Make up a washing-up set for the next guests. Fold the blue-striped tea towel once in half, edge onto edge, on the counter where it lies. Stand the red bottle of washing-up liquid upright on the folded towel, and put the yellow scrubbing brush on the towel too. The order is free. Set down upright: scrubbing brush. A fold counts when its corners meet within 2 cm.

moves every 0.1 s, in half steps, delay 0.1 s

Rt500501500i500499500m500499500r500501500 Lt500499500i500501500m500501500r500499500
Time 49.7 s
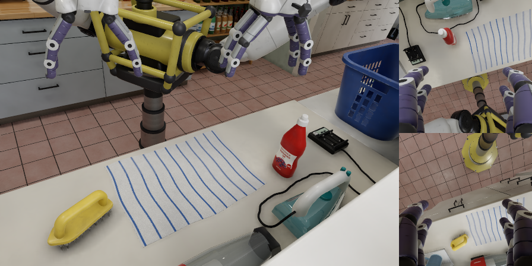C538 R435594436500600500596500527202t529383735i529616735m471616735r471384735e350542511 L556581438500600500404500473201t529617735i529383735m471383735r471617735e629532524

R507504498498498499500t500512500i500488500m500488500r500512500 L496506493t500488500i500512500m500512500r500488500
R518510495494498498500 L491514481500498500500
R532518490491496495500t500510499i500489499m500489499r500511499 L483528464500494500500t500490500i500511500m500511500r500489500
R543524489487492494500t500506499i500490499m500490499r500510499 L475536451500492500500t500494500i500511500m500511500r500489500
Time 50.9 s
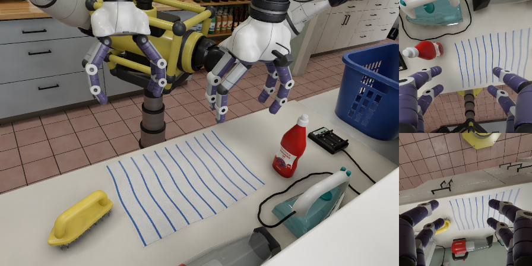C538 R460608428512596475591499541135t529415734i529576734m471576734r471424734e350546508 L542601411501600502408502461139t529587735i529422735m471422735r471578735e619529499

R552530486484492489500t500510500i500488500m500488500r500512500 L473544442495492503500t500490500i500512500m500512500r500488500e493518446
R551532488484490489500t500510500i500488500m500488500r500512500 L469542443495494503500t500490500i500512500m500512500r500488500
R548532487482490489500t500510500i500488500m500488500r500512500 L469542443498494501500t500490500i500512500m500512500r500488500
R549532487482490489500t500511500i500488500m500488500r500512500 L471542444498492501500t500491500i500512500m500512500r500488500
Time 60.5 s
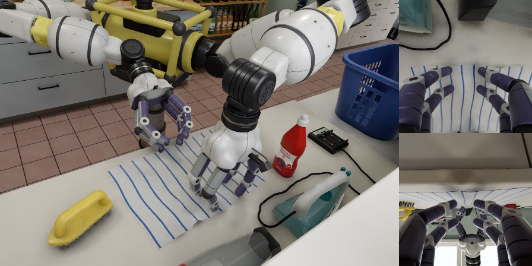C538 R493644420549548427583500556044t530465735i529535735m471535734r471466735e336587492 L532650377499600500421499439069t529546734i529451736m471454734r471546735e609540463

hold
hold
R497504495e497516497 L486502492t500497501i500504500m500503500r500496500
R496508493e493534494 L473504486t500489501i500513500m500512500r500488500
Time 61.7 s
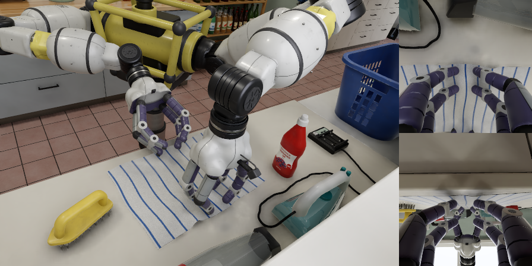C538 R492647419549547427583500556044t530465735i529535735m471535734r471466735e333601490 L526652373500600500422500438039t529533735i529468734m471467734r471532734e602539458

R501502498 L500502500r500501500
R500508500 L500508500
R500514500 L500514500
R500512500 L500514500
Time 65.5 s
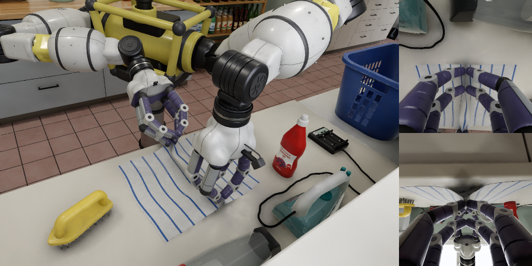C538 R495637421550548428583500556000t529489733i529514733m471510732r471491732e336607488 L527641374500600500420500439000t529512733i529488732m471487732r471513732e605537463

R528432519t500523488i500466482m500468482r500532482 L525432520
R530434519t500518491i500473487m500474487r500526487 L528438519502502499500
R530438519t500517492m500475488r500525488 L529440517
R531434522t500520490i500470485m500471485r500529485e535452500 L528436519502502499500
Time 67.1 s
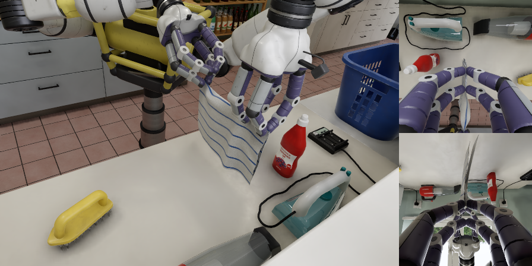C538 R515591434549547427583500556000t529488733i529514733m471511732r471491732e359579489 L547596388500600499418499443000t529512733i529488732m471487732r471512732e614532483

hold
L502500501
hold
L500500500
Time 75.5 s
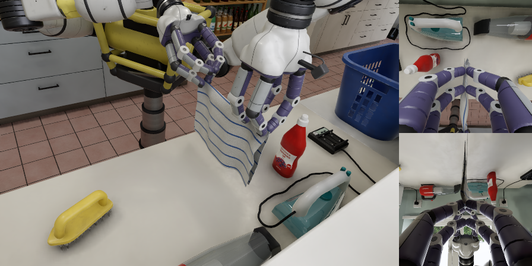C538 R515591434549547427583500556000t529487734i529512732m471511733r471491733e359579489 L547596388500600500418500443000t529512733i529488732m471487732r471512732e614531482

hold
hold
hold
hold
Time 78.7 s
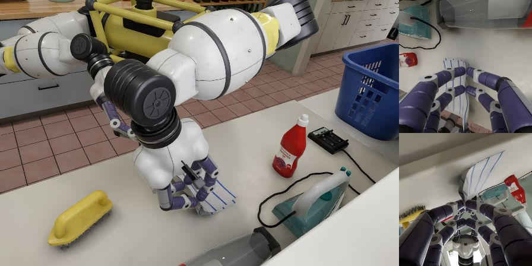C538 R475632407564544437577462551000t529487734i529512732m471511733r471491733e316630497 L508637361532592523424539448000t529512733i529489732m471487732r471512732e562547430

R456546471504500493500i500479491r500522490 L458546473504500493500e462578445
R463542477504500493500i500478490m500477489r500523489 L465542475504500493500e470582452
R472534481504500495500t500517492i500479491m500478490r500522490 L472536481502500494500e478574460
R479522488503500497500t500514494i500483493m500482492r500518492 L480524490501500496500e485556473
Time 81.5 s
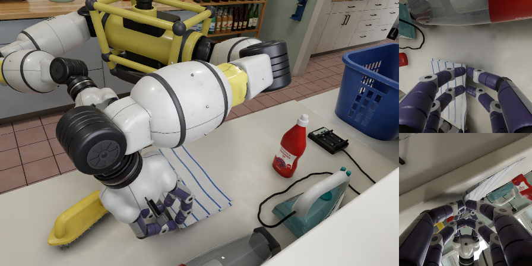C538 R464645400567542439574454549000t529487734i529512732m471511733r471491733e307642504 L497649354538589526427546450000t529512733i529489732m471487732r471512732e550572414

R490488493497500503500t500499498i500500499m500500498r500498498 L490488493496500505500t500495496i500510494m500511494r500489494
R486482492496498507500t500488500i500512502m500512501r500485501 L486480492493500510500t500511501i500490501m500491501r500509501e508478509
R481474494493500510500t500486501i500516502m500516502r500482502 L484470491490500514500t500515502i500484503m500485502r500515503e516464517
R477464506492500512500t500488501i500515502 L488458492486500519500t500516503i500481504m500483503r500518503e536462521
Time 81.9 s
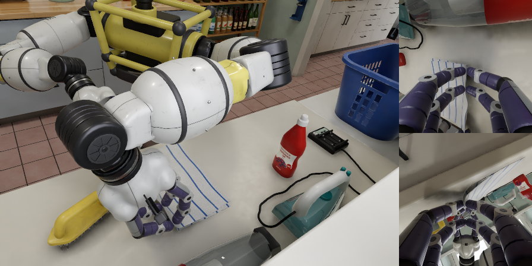C538 R461642398566543438575458551012t529480734i529518733m471517733r471483733e306637504 L495646353533591523425540448007t529518733i529485731m471485732r471515732e551567416

R476460518491500516500i500507501 L491452495485500523500t500507501i500490502m500490502r500510502
R478452527488500519500t500499500 L499444498481500528500t500501500m500497500r500503500
R476448533488500519500 L501438498481500530500i500501500
R481456530491500516500e483448508 L502446501484500527500m500501500r500499500
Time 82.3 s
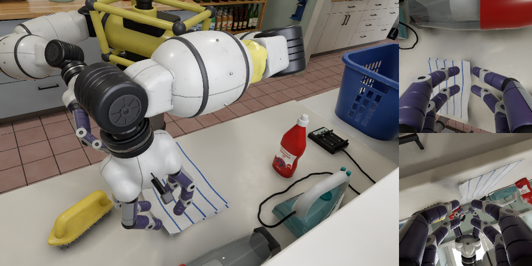C538 R456632402560545434580472554031t529472734i529528735m471527735r471473734e301627506 L492636351518598511419521445031t529529735i529471735m471472734r471529735e566561423

R488472519494500513500e493454504 L500466500491500518500
R496492507 L501488498497500510500e527504506
R499496502499500502500
hold
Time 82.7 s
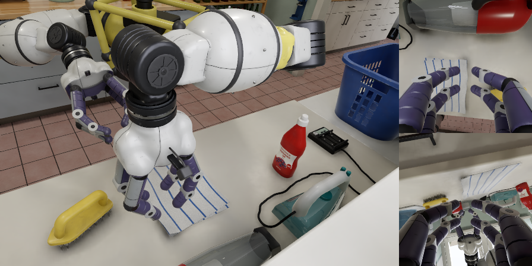C538 R453627406557546432581480555030t529472734i529528735m471527735r471472734e300621506 L492629351507600504418508444030t529528735i529472735m471472734r471528735e573561425

hold
R497500503 L496496501499504502500t500506500i500494500m500494500r500506500
R493502508498500501500 L491492502499510502500t500518500i500482500m500482500r500518500
R490504512 L487490501499516504500t500525500i500474500m500474500r500526500
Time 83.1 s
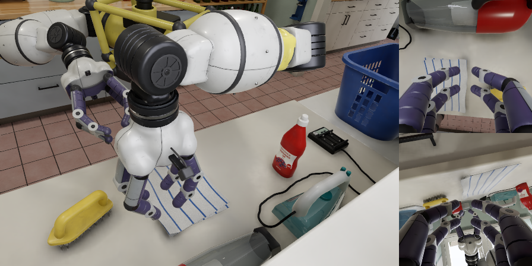C538 R453627406557546432581480555030t529472734i529528735m471527735r471472734e300621506 L491629351506600504417507445032t529530735i529471735m471471734r471529735e573561425

R487506515496500501500 L482486499498520506500
R485506523495500503500e481502515 L480480498498526506500
R482508526494500505500e476498518 L475478499496530507500
R482508526494500505500 L473478500496532507500
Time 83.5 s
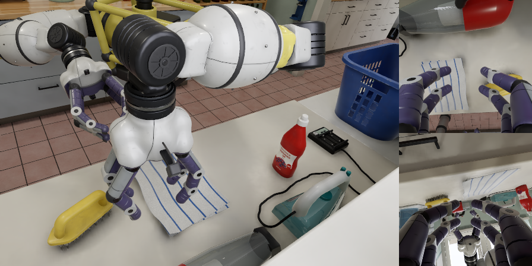C538 R450628410556545430582483555030t529472734i529528735m471527735r471472734e297623509 L488625350503600502409504459082t529554735i529446735m471446735r471554735e573560425

R481510524494500505500 L471478500496534507500
R481510524495500503500 L465480498496532507500
R482510526495500503500 L465482500496532507500e492506493
R483512524494500505500 L461486499494532507500
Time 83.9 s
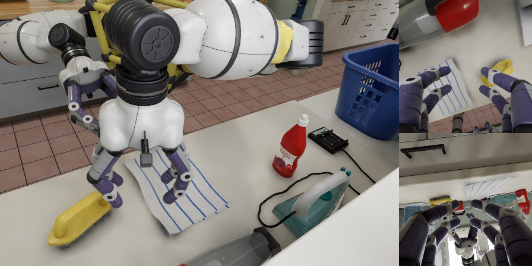C538 R446630415555543428582489556030t529472734i529528735m471527735r471472734e292625513 L481621350498600499401498484083t529555735i529445735m471445735r471555735e571560425

R483516522494500505500e482508518 L457490496494532507500
R483520522493500502500e479516521 L452490499494532505500
R484524520493500502500 L448492500493532504500
R487530517493500502500 L444498498491532504500
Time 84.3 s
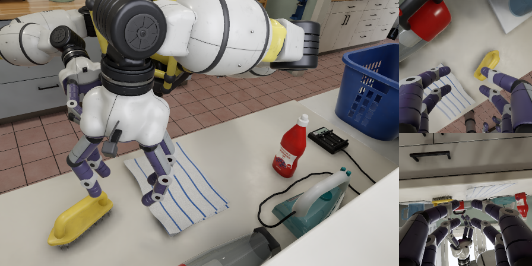C538 R442633420553540425583494556030t529472734i529528735m471527735r471472734e288628517 L471618350493600496401494509083t529555735i529445735m471445735r471555735e567560423

R490528512494500500500 L443500496490532505500
R491530508494500500500e492534514 L440502497492532506500e476508489
R494532507494500500500e492534514 L440502497493532504500e474510488
R494536507494500498500e494538515 L444510498493532504500e472510488
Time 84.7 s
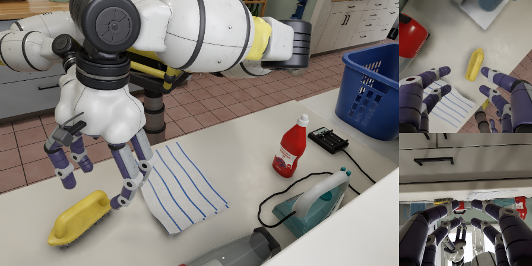C538 R439639423553537423583498556030t529472734i529528735m471527735r471472734e285635521 L458618349489599493407493535083t529555735i529445735m471445735r471555735e561561422

R494534505494500498500e496542515 L447516497495532503500e474512490
R496528505496500499500e498548514 L464528496500526500500e475518486
R497522503496500499500e505550512 L480536496504520499500
R499516504e505548510 L492534500504512499500
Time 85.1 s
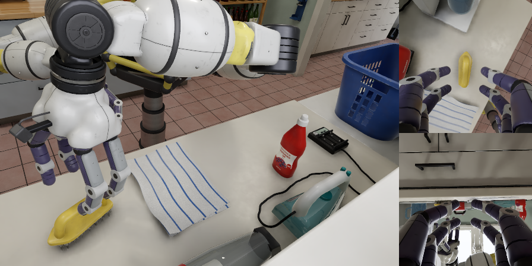C538 R438646425553533422583499556030t529472734i529528735m471527735r471472734e284647525 L447622348487599494419493558083t529555735i529445735m471445735r471555735e552565418

R499510502498500499500e508542507 L499526498504506499500
R500506500e505522504 L500512500
hold
L500502500500500500500
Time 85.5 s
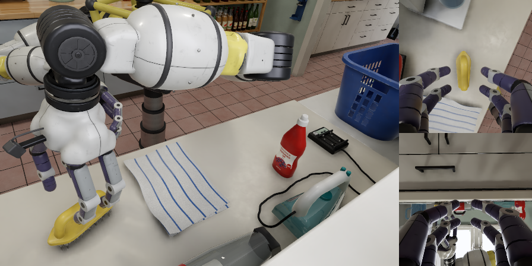C538 R438648425553532421583500556030t529472734i529528735m471527735r471472734e285652526 L446627348488599497422492562083t529555735i529445735m471445735r471555735e551566417

L500500500
L501500502
L515500515501500498500
L530498532501500496500
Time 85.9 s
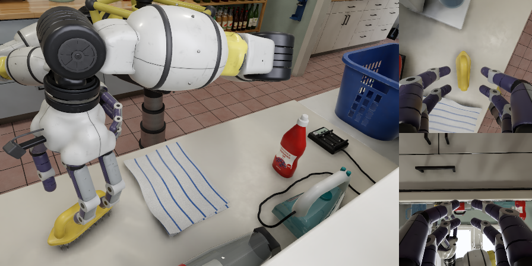C538 R438648425553532421583500556030t529472734i529528735m471527735r471472734e285653526 L446627348488599497422492562083t529555735i529445735m471445735r471555735e551566417

L548496551502500494500
L558494567502500492500e563468529
L566496573503500490500e564468531
L568496574505500491500
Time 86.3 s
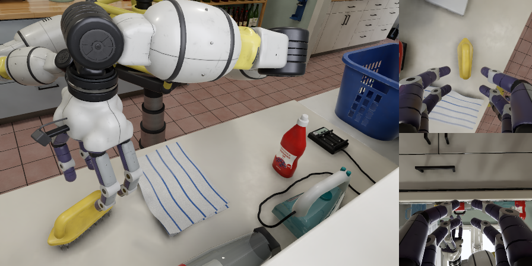C538 R438648425553532421583500556030t529472734i529528735m471527735r471472734e285653526 L456627359492600497421496561083t529555735i529445735m471445735r471555735e562562421

L567502571507500492500
L567506571507500492500e558502521
L565512571507500492500e561510520
L565524569e561516518
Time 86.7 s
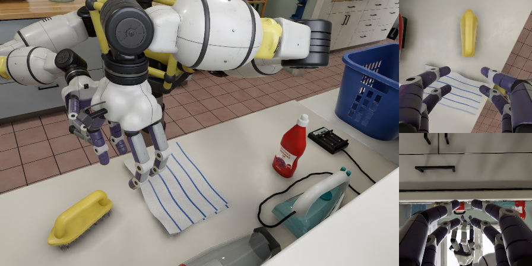C538 R438648425553532421583500556030t529472734i529528735m471527735r471472734e285653526 L472627377498600497421500561083t529555735i529445735m471445735r471555735e582560429

L562534566e565522519
L559540563e563528518
L556554560507502498500e558536515
L548562549
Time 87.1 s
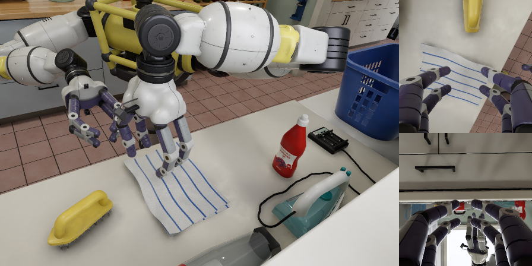C538 R438648425553532421583500556030t529472734i529528735m471527735r471472734e285653526 L484634390499600497421501561083t529555735i529445735m471445735r471555735e595564433

L530566532
L511560512
L501546502
L500530500
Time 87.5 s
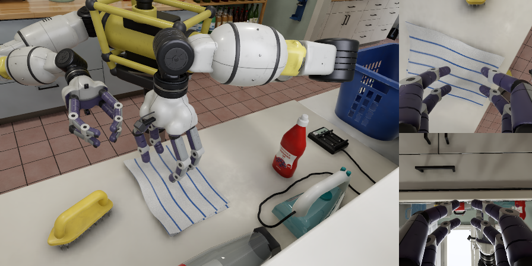C538 R438648425553532421583500556030t529472734i529528735m471527735r471472734e285653526 L491648397500600499421501562083t529555735i529445735m471445735r471555735e603571435

L500514500
L500504500
hold
hold
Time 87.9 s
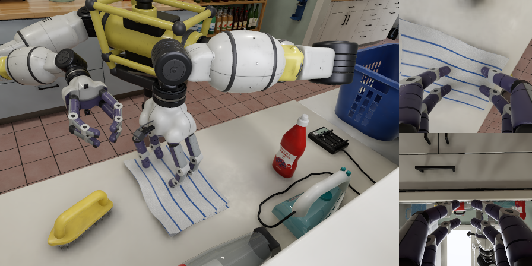C538 R438648425553532421583500556030t529472734i529528735m471527735r471472734e285653526 L491652397500600500421500562083t529555735i529445735m471445735r471555735e603572434

hold
L500506500
L500510500
L500510500
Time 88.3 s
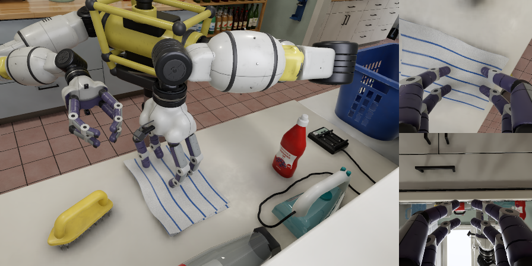C538 R438648425553532421583500556030t529472734i529528735m471527735r471472734e285653526 L491652398500600500421500562083t529555735i529445735m471445735r471555735e603572434

L501506498
L499504496
L496504493
L495504490
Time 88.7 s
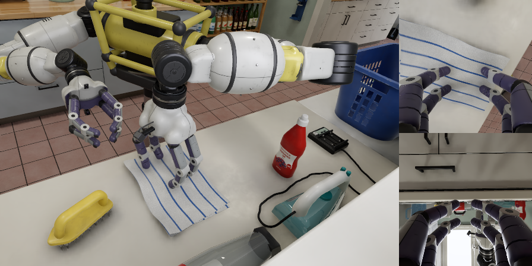C538 R438648425553532421583500556030t529472734i529528735m471527735r471472734e285653526 L491653397500600500421500562083t529555735i529445735m471445734r471555734e603572434

L495504488
L497502489
L496502491i500499500
hold
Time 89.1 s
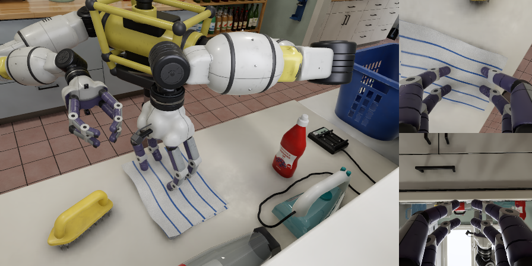C538 R438648425553532421583500556030t529472734i529528735m471527735r471472734e285653526 L490653395500600500421500562083t529555735i529446734m471445734r471555734e601572433

L499502498
hold
Lm500499500
L500496500t500506500i500493500m500493500r500506501
L500472500t500518500i500478500m500479500r500521500
L501448498500498500500t500529500i500469500m500470500r500533500
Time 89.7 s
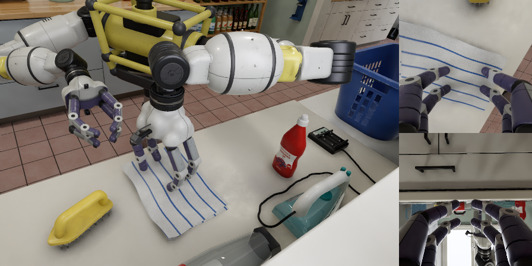C538 R438648425553532421583500556030t529472734i529528735m471527735r471472734e285653526 L490650394500600500421500562099t529562735i529437735m471437735r471562735e601571433

L508440488499490502500t500527500i500473500m500473500r500528499
L517454476499480502500i500485500m500485500r500515500e506492508
L526474468501472502500i500495500r500504500e511504505
L527490464501468502500
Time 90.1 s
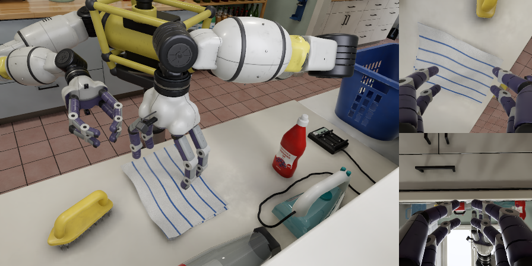C538 R438648425553532421583500556030t529472734i529528735m471527735r471472734e285653526 L492640391498600500415499553151t529588735i529411735m471412735r471589735e602568435

L530496461499466502500
L530498461497468503500
L528498462497468503500
L530498463499468504500
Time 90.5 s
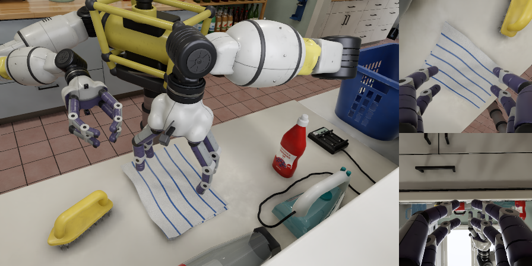C538 R438648425553532421583500556030t529472734i529528735m471527735r471472734e285653526 L499639382495600499404495527152t529589735i529411735m471412735r471589735e606570438

L528498460499468504500e515510506
R500500500 L530498461497468503500e517512507
L530498461498468501500e513510506
L527498464498468501500e511508505
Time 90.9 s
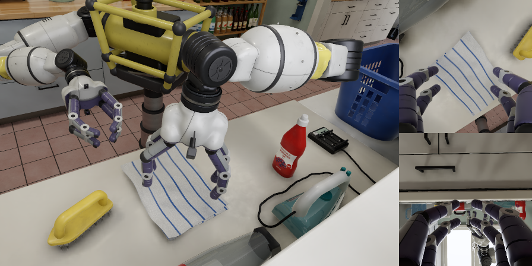C538 R438648425553532421583500556030t529472734i529528735m471527735r471472734e285653526 L505639374492600498400493504152t529589735i529411735m471412735r471589735e609572439

L528498462497468503500
L530498463497470503500
L530498461497468503500
L530502461497468503500
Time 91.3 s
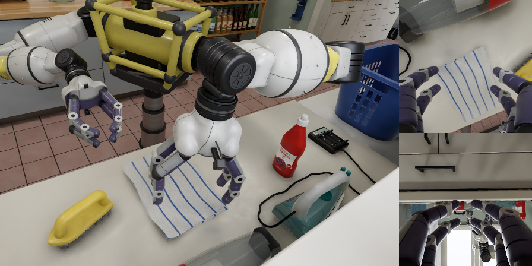C538 R438648425553532421583500556030t529472734i529528735m471527735r471472734e285653526 L511638365491599495403490479152t529589735i529411735m471412735r471589735e611573440

L531510459498468501500
L531518457498470501500
L529530458498474501500e507516498
L525538465498480499500e507520496
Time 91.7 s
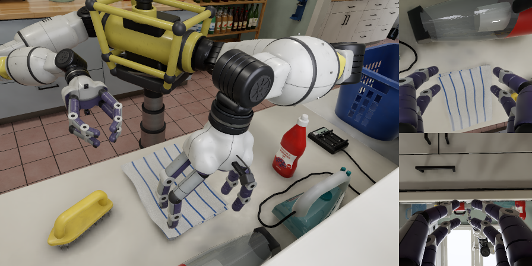C538 R438648425553532421583500556030t529472734i529528735m471527735r471472734e285653526 L518641356490599493411488456152t529589735i529411735m471412735r471589735e613574441

L516532473498488499500
L509522484498492499500
L506510493
hold
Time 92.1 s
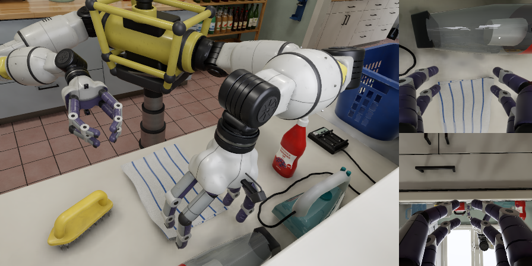C538 R438648425553532421583500556030t529472734i529528735m471527735r471472734e285653526 L522647351491599492416488448152t529589735i529411735m471412735r471589735e613577440

hold
hold
L501508496500502500500
L504516495500504500500
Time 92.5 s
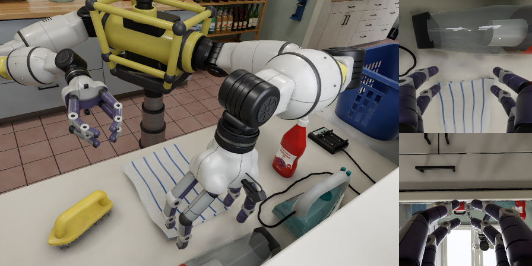C538 R438648425553532421583500556030t529472734i529528735m471527735r471472734e285653526 L522648351491599491415488449152t529589735i529411735m471412735r471589735e614577440

L501518496504502495500
L497514497505500491500
L495510496505500489500
L498510499506500487500
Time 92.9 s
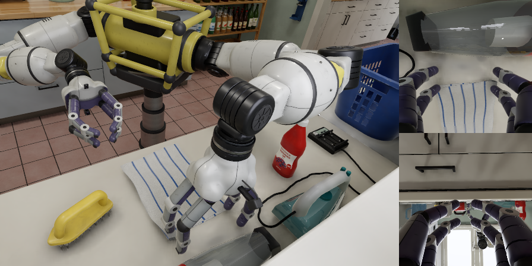C538 R438648425553532421583500556030t529472734i529528735m471527735r471472734e285653526 L522651350496600495414494449152t529589735i529411735m471412735r471589735e609576437

L498508499505500491500
L496504499502500494500
hold
hold
